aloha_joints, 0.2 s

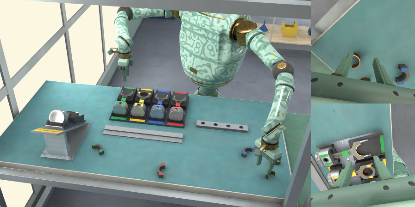R joints 88 40 -94 97 115 -99 -41, 480 -193 161, -1 0 -100, -77 -64 0, 50. L joints 71 72 -95 51 124 -76 -13, 389 663 61, 0 0 -100, -18 -98 0, 50. Torso joints 399. Base. Camera 1468 1191 1152, -54 -62 -57, -76 65 1
[1.240, 1.259, -1.659, 0.885, 2.159, -1.323, -0.225, 0.45, 1.540, 0.695, -1.642, 1.695, 2.009, -1.736, -0.724, 0.46, 0.399, 0.000, 0.000, 0.000]

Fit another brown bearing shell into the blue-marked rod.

[1.226, 1.268, -1.659, 0.893, 2.160, -1.308, -0.233, 0.20, 1.540, 0.695, -1.642, 1.695, 2.009, -1.736, -0.724, 0.46, 0.399, 0.000, 0.000, 0.000]
